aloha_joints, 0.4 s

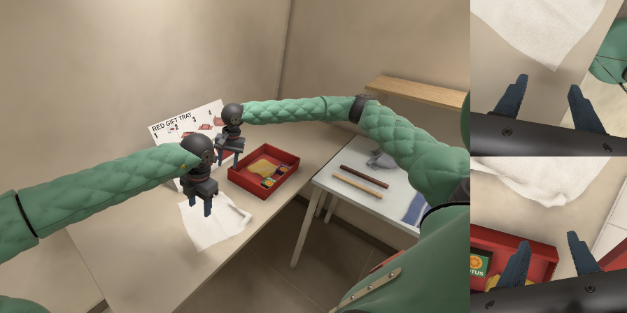R joints 88 41 -89 107 91 -84 -68, 744 -102 144, -1 12 -99, 72 69 8, 49. L joints 95 45 -95 128 -89 88 8, 589 111 167, 0 3 -100, -96 -26 -1, 54. Torso joints 624. Base. Camera 150 326 701, 64 -50 -58, -60 -80 3
[1.657, 0.777, -1.652, 2.228, -1.546, 1.544, 0.143, 0.49, 1.535, 0.716, -1.557, 1.875, 1.594, -1.460, -1.189, 0.44, 0.624, 0.000, 0.000, 0.000]

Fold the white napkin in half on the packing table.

[1.662, 0.816, -1.643, 2.233, -1.532, 1.531, 0.104, 0.54, 1.545, 0.717, -1.558, 1.875, 1.599, -1.477, -1.121, 0.46, 0.624, 0.000, 0.000, 0.000]
